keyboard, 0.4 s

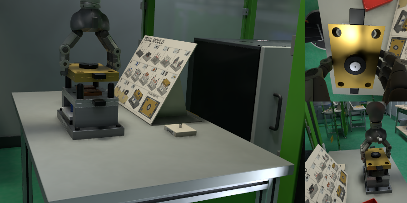R -183 159 1114, 0 100 0, 92 0 39, 120, tips 0 -75 177, 30 68 178, 0 68 179, -30 69 178. Camera 340, 1 22 98, 100 -5 0

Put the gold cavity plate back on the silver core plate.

> f5 w1 x15
